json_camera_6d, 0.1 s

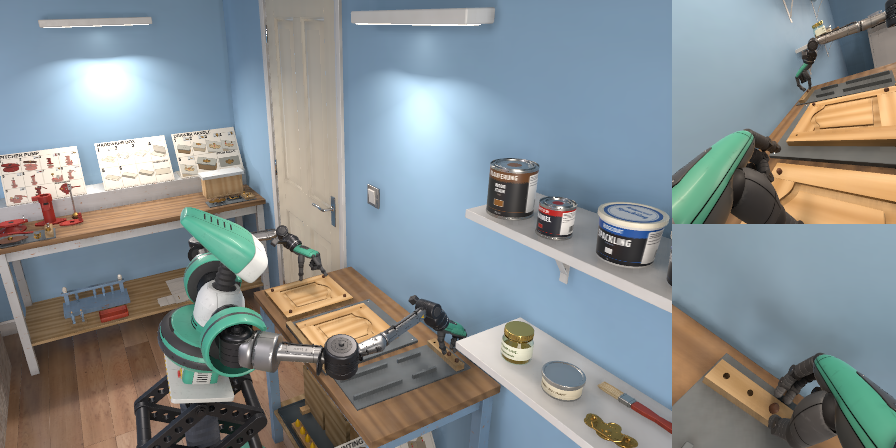R 373 412 1712, 3 92 39, 88 -21 42, 20, tips 15 29 125, 23 64 126, 6 64 126, -10 41 65, -22 39 59. L -92 209 2087, 23 97 1, -86 20 46, 72, tips 15 12 123, 15 -105 124, 6 -44 74, -10 -40 66, -21 -40 59. Base. Camera 1089, -2 -93 -38
{"right": {"position": [0.373, 0.412, 1.712], "rotation": [-0.466, -0.328, 0.822, 0.884, -0.205, 0.419], "gripper": 0.020, "thumb": [0.015, 0.029, 0.125], "index": [0.023, 0.064, 0.126], "middle": [0.006, 0.064, 0.126], "ring": [-0.010, 0.041, 0.065], "little": [-0.022, 0.039, 0.059]}, "left": {"position": [-0.092, 0.209, 2.087], "rotation": [-0.447, 0.115, -0.887, -0.864, 0.204, 0.461], "gripper": 0.072, "thumb": [0.015, 0.012, 0.123], "index": [0.015, -0.105, 0.124], "middle": [0.006, -0.044, 0.074], "ring": [-0.010, -0.040, 0.066], "little": [-0.021, -0.040, 0.059]}, "base": [0.000, 0.000, 0.000]}

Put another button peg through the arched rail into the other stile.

{"right": {"position": [0.373, 0.413, 1.712], "rotation": [-0.466, -0.328, 0.822, 0.884, -0.205, 0.419], "gripper": 0.020, "thumb": [0.015, 0.029, 0.125], "index": [0.024, 0.064, 0.126], "middle": [0.006, 0.064, 0.125], "ring": [-0.010, 0.041, 0.066], "little": [-0.021, 0.040, 0.058]}, "left": {"position": [-0.092, 0.209, 2.087], "rotation": [-0.447, 0.115, -0.887, -0.864, 0.203, 0.461], "gripper": 0.071, "thumb": [0.015, 0.011, 0.123], "index": [0.015, -0.106, 0.124], "middle": [0.006, -0.044, 0.074], "ring": [-0.010, -0.040, 0.066], "little": [-0.021, -0.040, 0.059]}, "base": [0.000, 0.000, 0.000]}
